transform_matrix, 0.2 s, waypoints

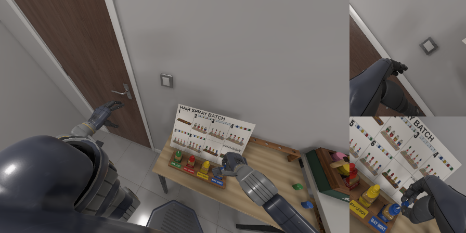R 380 -116 162, 5 1 -100, 98 17 6, 7, tips 15 36 124, 24 56 125, 6 59 125, -10 43 56, -22 42 51. L 365 452 293, 71 1 -71, -71 -1 -71, 96, tips 15 12 123, 21 -106 124, 4 -106 125, -13 -107 122, -28 -104 102. Base. Camera 105 31 732, 62 26 -74, 39 -92 0
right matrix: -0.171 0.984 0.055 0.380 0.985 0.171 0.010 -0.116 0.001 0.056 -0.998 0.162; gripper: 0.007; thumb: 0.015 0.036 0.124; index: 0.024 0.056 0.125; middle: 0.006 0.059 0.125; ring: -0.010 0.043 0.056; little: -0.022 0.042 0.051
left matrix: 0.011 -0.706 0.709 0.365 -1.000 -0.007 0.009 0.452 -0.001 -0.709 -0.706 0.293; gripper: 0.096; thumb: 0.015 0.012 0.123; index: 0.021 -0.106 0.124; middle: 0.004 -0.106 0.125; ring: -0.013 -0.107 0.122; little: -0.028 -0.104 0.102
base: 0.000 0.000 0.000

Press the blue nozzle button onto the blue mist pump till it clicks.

right matrix: -0.164 0.985 0.058 0.380 0.987 0.163 0.012 -0.115 0.003 0.059 -0.998 0.151; gripper: 0.000; thumb: 0.016 0.044 0.121; index: 0.023 0.051 0.124; middle: 0.006 0.055 0.124; little: -0.021 0.041 0.051
left matrix: 0.015 -0.713 0.701 0.365 -1.000 -0.010 0.010 0.453 0.000 -0.701 -0.713 0.293
base: 0.000 0.001 0.000
